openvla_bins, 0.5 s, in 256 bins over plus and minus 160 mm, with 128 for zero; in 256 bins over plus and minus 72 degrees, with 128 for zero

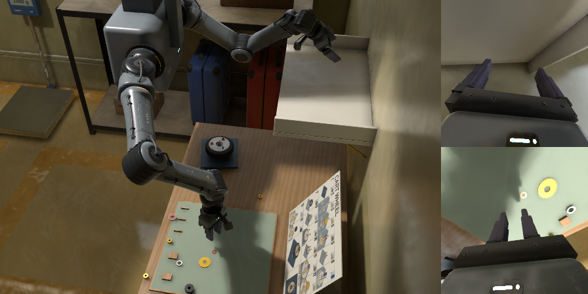R -25 308 1693, 2 73 69, -67 52 -53, 30. L 441 -383 1841, 66 32 67, -5 -88 47, 94. Base. Camera 1459, -2 -73 -69

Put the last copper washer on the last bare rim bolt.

128 148 112 128 128 128 81 128 128 128 128 128 128 255 128 128 128
